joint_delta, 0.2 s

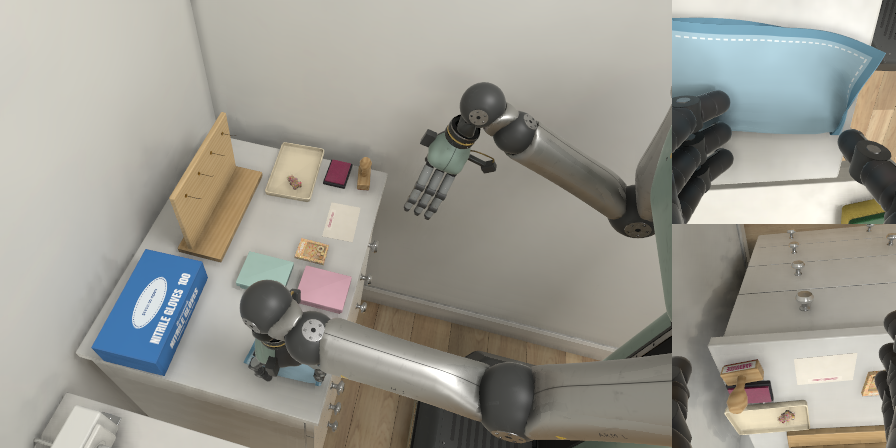R joints -12 -1 4 131 2 -104 -97, 419 -260 927, 25 0 -97, 0 100 0, 126, tips 0 -75 145, 23 74 147, 0 74 147, -23 74 147. L joints 26 -5 -1 70 -16 -105 18, 575 169 836, -14 0 -99, -99 1 14, 74, tips 0 47 145, 23 -44 147, 0 -44 146, -23 -44 147. Torso joints 840. Camera 452 456 1714, 12 -57 -81, -97 -26 4

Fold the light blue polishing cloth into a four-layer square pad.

L507503502488500502498487t500492500i500506500m500507500r500507500
